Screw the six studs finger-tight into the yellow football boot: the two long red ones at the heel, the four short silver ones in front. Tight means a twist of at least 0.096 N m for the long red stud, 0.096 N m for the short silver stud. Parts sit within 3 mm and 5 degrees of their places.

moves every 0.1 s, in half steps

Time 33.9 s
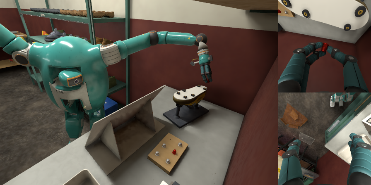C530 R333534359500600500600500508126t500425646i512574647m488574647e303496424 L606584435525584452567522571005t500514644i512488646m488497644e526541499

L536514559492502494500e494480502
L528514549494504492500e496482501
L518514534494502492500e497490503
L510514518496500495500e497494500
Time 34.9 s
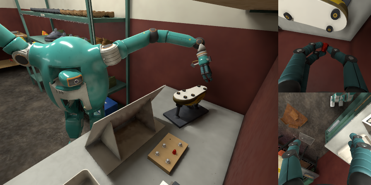C530 R333534359500600500600500508126t500425646i512574647m488574647e303496424 L613589446528579446570522568004t500514644i512488646m488497644e524537499

L498510501500500503500
L497520503499500506500
L495530504499500508500
L494536502499500511500
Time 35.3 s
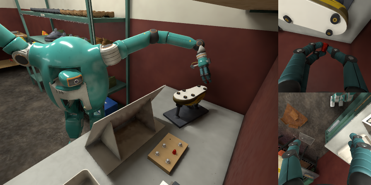C530 R333534359500600500600500508126t500425646i512574647m488574647e303496424 L612593447525580445569525568004t500514644i512488646m488497644e525539499

L497528503499500508500
L498518501501500504500
L500510503
L500504503501500502500
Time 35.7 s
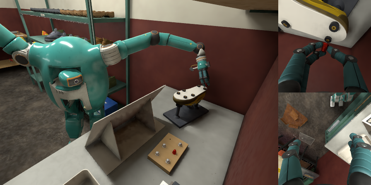C530 R333534359500600500600500508126t500425646i512574647m488574647e303496424 L611597447522581445567528568004t500514644i512488646m488497644e526541497

hold
hold
L500502500
L501506502
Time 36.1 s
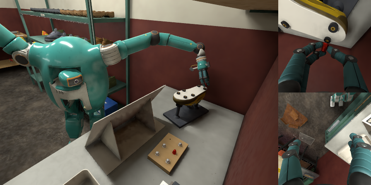C530 R333534359500600500600500508126t500425646i512574647m488574647e303496424 L611598447521581445567528568004t500514644i512488646m488497644e527541497

L501510502
L500510503
L500510503
L500512503
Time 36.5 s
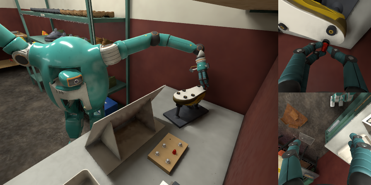C530 R333534359500600500600500508126t500425646i512574647m488574647e303496424 L611600448521581445567528568004t500514644i512488646m488497644e527542497

L500510500
L500500500
hold
hold
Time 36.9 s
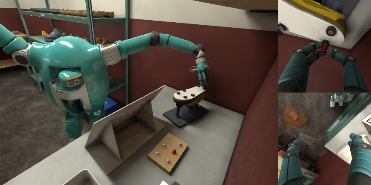C530 R333534359500600500600500508126t500425646i512574647m488574647e303496424 L611600448521581445567528568004t500514644i512487646m488497644e527542497

hold
hold
hold
hold
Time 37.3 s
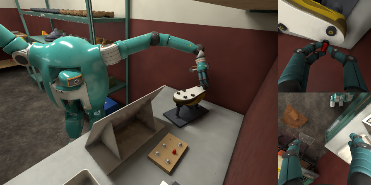C530 R333534359500600500600500508126t500425646i512574647m488574647e303496424 L611600448522581445567528568004t500514644i512487646m488497644e527542497

L500500497
hold
L500502497
L500504497
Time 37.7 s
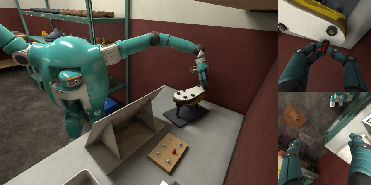C530 R333534359500600500600500508126t500425646i512574647m488574647e303496424 L611600448522581445567528568004t500514644i512487646m488497644e527542497

L500506500
L500500500
hold
hold
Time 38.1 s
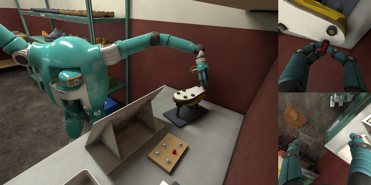C530 R333534359500600500600500508126t500425646i512574647m488574647e303496424 L611600448522581446567528568004t500514644i512488646m488497644e527542497

hold
hold
hold
Lt500497500i500507498m500499501
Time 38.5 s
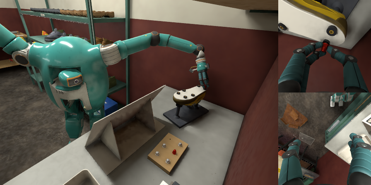C530 R333534359500600500600500508126t500425646i512574647m488574647e303496424 L611600448522581445567528568004t500514644i512488646m488497644e527542497

L502502499t500498500
L500502497
L500502497t500496499m500501500
Lt500495498i500508498m500502499
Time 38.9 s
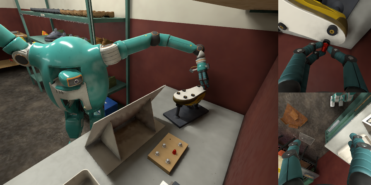C530 R333534359500600500600500508126t500425646i512574647m488574647e303496424 L611600447522581445567528568005t500514645i512488647m488496645e527542497

Lt500494497i500508497m500503498
hold
Lt500495498m500502499
Lt500494498i500509497
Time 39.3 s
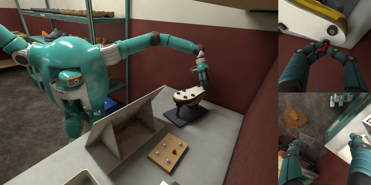C530 R333534359500600500600500508126t500425646i512574647m488574647e303496424 L611600447522581446567528568004t500514645i512488646m488498644e527542497

hold
hold
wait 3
L500502500
hold
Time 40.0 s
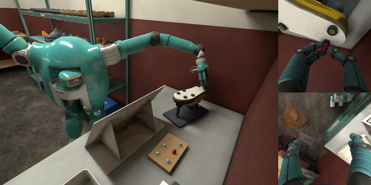C530 R333534359500600500600500508126t500425646i512574647m488574647e303496424 L611600447522581445567528568004t500514645i512488647m488498644e527542497

hold
L500502500
hold
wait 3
Li500508497m500503499
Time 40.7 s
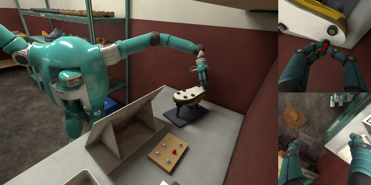C530 R333534359500600500600500508126t500425646i512574647m488574647e303496424 L611600447522581445567528568004t500514645i512488647m488498644e527542497

hold
hold
L498502501
L498502504
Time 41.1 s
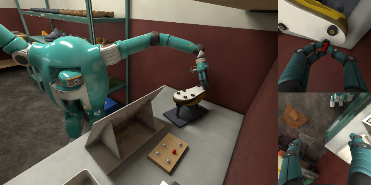C530 R333534359500600500600500508126t500425646i512574647m488574647e303496424 L611600447522581445567528568004t500514645i512488647m488499644e527542497

L495502504
L496502501
L499502498
L502502496
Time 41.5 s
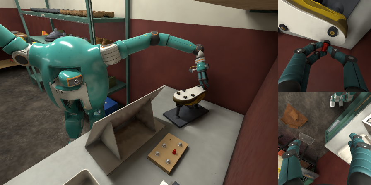C530 R333534359500600500600500508126t500425646i512574647m488574647e303496424 L611600448522581445567528568003t500514645i512488647m488499644e526541498

hold
L503502497
L507502499
L507502502
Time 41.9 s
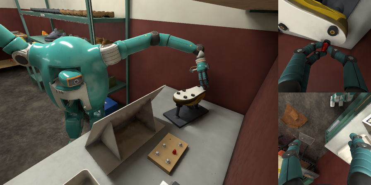C530 R333534359500600500600500508126t500425646i512574647m488574647e303496424 L611600447521581446567528568003t500514645i512488647m488500643e527542497

L503500503t500495499i500507498m500499500
L499500506t500496499i500508498
L497500505
L495502504t500495498i500510496m500502499
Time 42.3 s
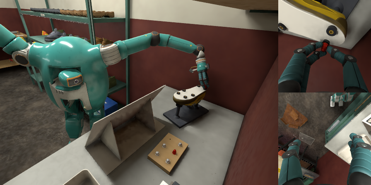C530 R333534359500600500600500508126t500425646i512574647m488574647e303496424 L611600448522581445567528568003t500514645i512487648m488499644e527542497

Lt500494498i500510496
L498502501i500510496
L498502501
L498502501
hold
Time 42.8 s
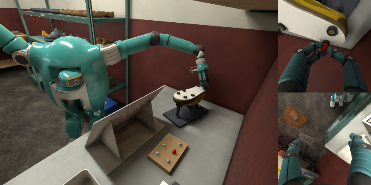C530 R333534359500600500600500508126t500425646i512574647m488574647e303496424 L611601447522581445567528568003t500514645i512488647m488499643e527542497

hold
Lt500496499i500506498m500501500
L498502501t500499500i500501500m500501500
Lt500501500i500499500m500498500
Lt500503500i500497500m500497500
Lt500504500i500496500m500496500
Lt500507500i500494499m500489501
Lt500509500i500493499m500480502
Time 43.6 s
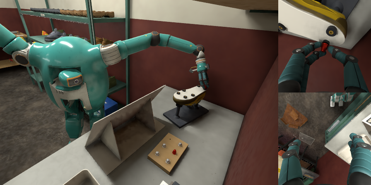C530 R333534359500600500600500508126t500425646i512574647m488574647e303496424 L612601448522581446567528569011t500518645i512483647m488496643e527542497

Lt500504500m500478503
Li500497500m500485502
Lm500495501
Lm500501501
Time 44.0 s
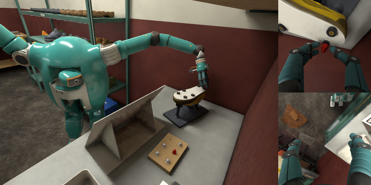C530 R333534359500600500600500508126t500425646i512574647m488574647e303496424 L611601448522581445567528568028t500522646i512478647m488477646e527542497

hold
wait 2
L500496500
L500492500
L502486499
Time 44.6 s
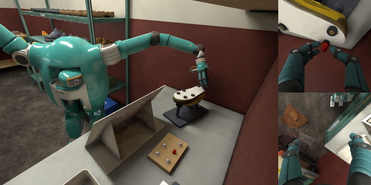C530 R333534359500600500600500508126t500425646i512574647m488574647e303496424 L611600448521581445567528568027t500522646i512478647m488478647e527541497

L500480497498500501500
L499476498501494507500
L500474500503482513500
L502476499506466526500
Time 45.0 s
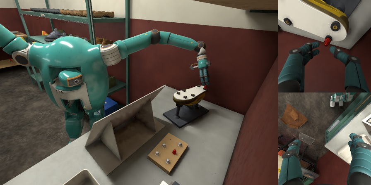C530 R333534359500600500600500508126t500425646i512574647m488574647e303496424 L611595447521582447561531573027t500522646i512478647m488478647e527538496

L500480497509450536500
L499484496512440539500
L500490497512436539500
L502494496515432537500e519482448
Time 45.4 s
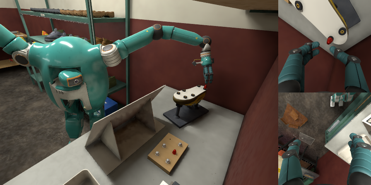C530 R333534359500600500600500508126t500425646i512574647m488574647e303496424 L611592447516590460522536591027t500522646i512478647m488478647e530529485

L502498496517430536500
L500500497517430530500
L500502497519430526500
L500500497521428522500
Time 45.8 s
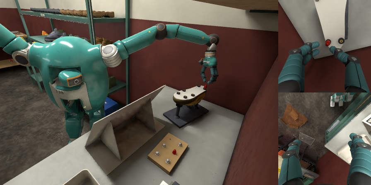C530 R333534359500600500600500508126t500425646i512574647m488574647e303496424 L611592447507598482458520589027t500522646i512478647m488478647e534528473

L500500497521430519500
L502500499520440515500
L503502497516452510500
L502500499509472505500
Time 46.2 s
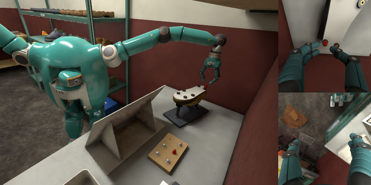C530 R333534359500600500600500508126t500425646i512574647m488574647e303496424 L611592447501600498421502562027t500522646i512478647m488478647e538531463

hold
hold
L500500500500500500500
hold
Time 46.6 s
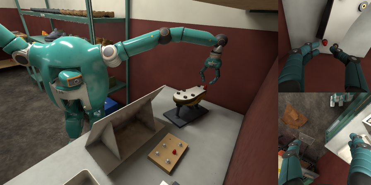C530 R333534359500600500600500508126t500425646i512574647m488574647e303496424 L611592447500600499419500558027t500522646i512478647m488478647e538532462

hold
L500510500500522500500
L497520500500546500500
L497530500500562500500
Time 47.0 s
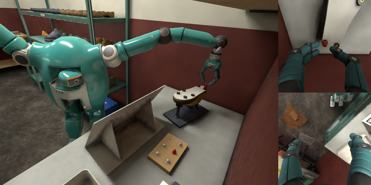C530 R333534359500600500600500508126t500425646i512574647m488574647e303496424 L611594447500600500430500571027t500522646i512478647m488478647e538532462

L498536501500566500500
L497530500500542500500
L500518500
L500508500500502500500
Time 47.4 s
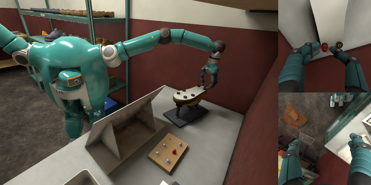C530 R333534359500600500600500508126t500425646i512574647m488574647e303496424 L611600447500600500455500589027t500522646i512478647m488478647e538532463

L500504500
hold
L500500500
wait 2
Lt500496500i500505500m500505500
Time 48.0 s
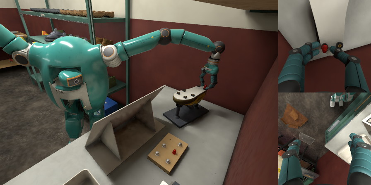C530 R333534359500600500600500508126t500425646i512574647m488574647e303496424 L611601447500600500456500590027t500522646i512478647m488478647e538533463

Lt500492500i500508500m500508500
Lt500494498i500505498m500505498
Lt500497500i500503500m500503500
Lt500498500i500501500m500502500
Lt500490497i500507498m500508498
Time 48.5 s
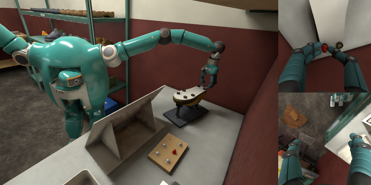C530 R333534359500600500600500508126t500425646i512574647m488574647e303496424 L611601447500600500456500590015t500517645i512484646m488485647e538533463

Lt500482492i500514495m500514495
Lt500478489i500517493m500516493
L500500497499504498500i500512495
L502500496499520498500t500479490m500516493
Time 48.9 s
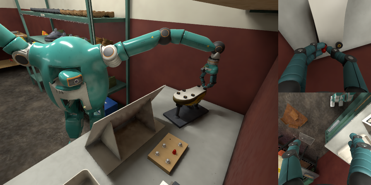C530 R333534359500600500600500508126t500425646i512574647m488574647e303496424 L610601447500600500457500590005t500513644i512494643m488489645e538532463

L502500496500540500500i500507497
L502500496500570500500
L502500496498596501500
L500500497498606501500e503510503
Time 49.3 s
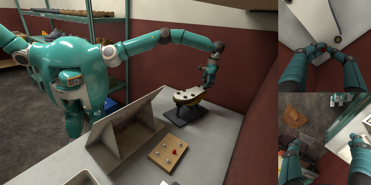C530 R333534359500600500600500508126t500425646i512574647m488574647e303496424 L611601448500600500495500600004t500512644i512493644m488489646e538533463

L499500496500608500500
L498500494500610500500
L498500494501610502500
L495500494501608502500
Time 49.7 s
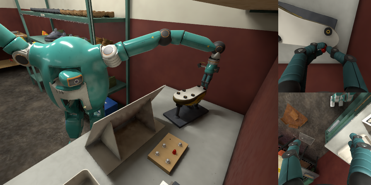C530 R333534359500600500600500508126t500425646i512574647m488574647e303496424 L611601448500600500576500565004t500512644i512493644m488489646e538534463

L495500494500608500500
L493500495500608500500
L493500495501610502500
L493500495501610502500
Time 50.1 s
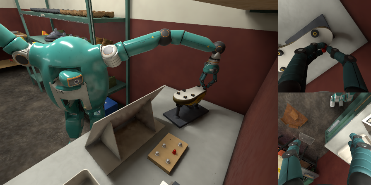C530 R333534359500600500600500508126t500425646i512574647m488574647e303496424 L611601447500600500600500500004t500513645i512493644m488490645e538534463

L493500495501610502500t500479489i500506498
L495500497501610502500e501506507
L493500498500610503500
L494500499498608501500
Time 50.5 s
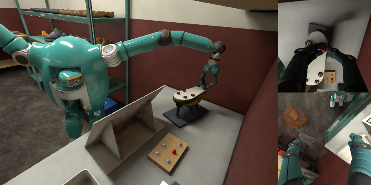C530 R333534359500600500600500508126t500425646i512574647m488574647e303496424 L611601447500600500560500420004t500512644i512493644m488490646e539535464

L494500499500608500500t500481490
L494500499500610500500
L496500501501610502500
L497502503500608500500
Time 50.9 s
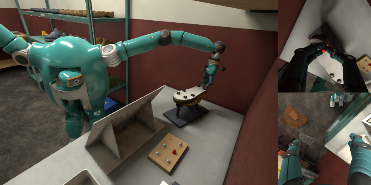C530 R333534359500600500600500508126t500425646i512574647m488574647e303496424 L611601446500600500482501402004t500512644i512492644m488489646e539535465

L497502503500608500500
L498502504500610500500e499504511
L498500504500608500500
L500500503500606500500
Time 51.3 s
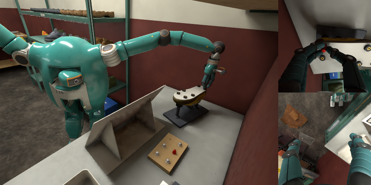C530 R333534359500600500600500508126t500425646i512574647m488574647e303496424 L610601447501600500415501447004t500512644i512492644m488489646e538535466

L500500503500598500500
L501500502500562500500
hold
hold
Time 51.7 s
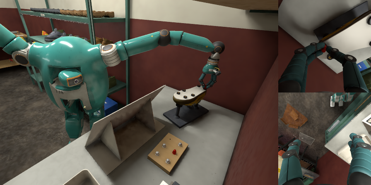C530 R333534359500600500600500508126t500425646i512574647m488574647e303496424 L610601447501600500400501491004t500512644i512492644m488489646e538535467

hold
L501500502500496500500t500491496i500503499m500508496
L501500502500488500500t500499500i500501500m500501500
L501500502500466500500t500502500i500498500m500498500
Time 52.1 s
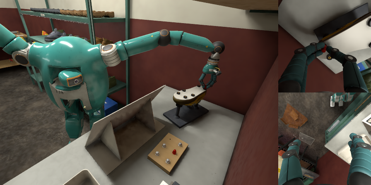C530 R333534359500600500600500508126t500425646i512574647m488574647e303496424 L610601447501600500401501485006t500513645i512492645m488489646e538535467

L501500502500442500500t500502500i500497500m500497500
L501500502500416500500t500503499i500496500m500496500
L501500502500394500500t500507500i500490501m500492500
L500500503500384500500t500507500i500487502m500492500e500502500
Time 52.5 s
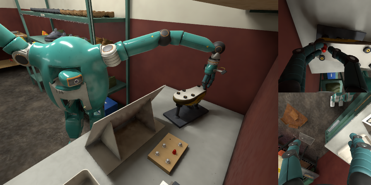C530 R333534359500600500600500508126t500425646i512574647m488574647e303496424 L611601447501600501432501427016t500518644i512487645m488483646e538534465

L498500501500382500500t500505501i500486503
L500500500500384500500i500493502m500497501
L501500502500386500500i500498501
L500500500500386500500i500501500
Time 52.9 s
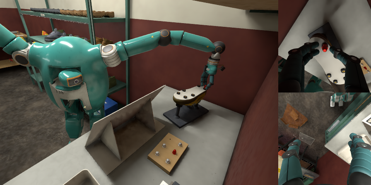C530 R333534359500600500600500508126t500425646i512574647m488574647e303496424 L610601447500600501514501401027t500522645i512478647m488478647e538534465

L500500500500386500500
L499500498500384500500
L497500500500384500500
L497500500500386500500
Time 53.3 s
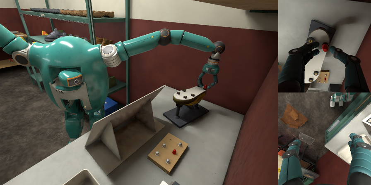C530 R333534359500600500600500508126t500425646i512574647m488574647e303496424 L610601447500600500585501447026t500522645i512478647m488478647e538534464

L500500500500386500500e500502503
L500500500500384500500
L500500500500386500500
L500500500500386500500
